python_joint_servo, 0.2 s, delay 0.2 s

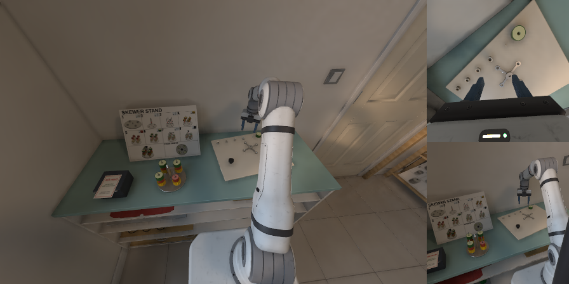R joints 13 40 79 0 62 15, 673 -135 125, 0 1 -100, -46 -89 0, 63. Torso joints 455. Base. Camera 6 143 671, 72 -6 -69, -9 -100 0
arm.servo_j([0.218, 0.690, 1.371, 0.007, 1.085, 0.257])
arm.gripper.move(0.063)
torso.move(0.455)
base.move(0.000, 0.000, 0.000)

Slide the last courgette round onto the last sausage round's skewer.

arm.servo_j([0.320, 0.890, 1.051, -0.002, 1.199, 0.178])
